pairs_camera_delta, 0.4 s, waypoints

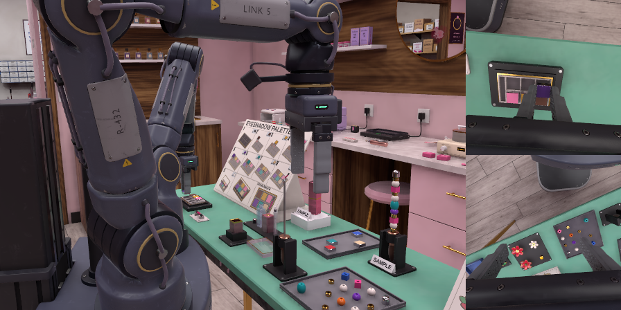R 114 29 659, 2 98 19, -12 -19 97, 110. L -163 117 1506, 2 98 19, -45 -16 88, 21. Base. Camera 451, -2 -98 -19

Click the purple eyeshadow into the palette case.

R: position x=+0 y=+0 z=+0 | L: position x=+0 y=+5 z=+0 rotation rx=+0.1 ry=+0.0 rz=+0.0 grip=-5
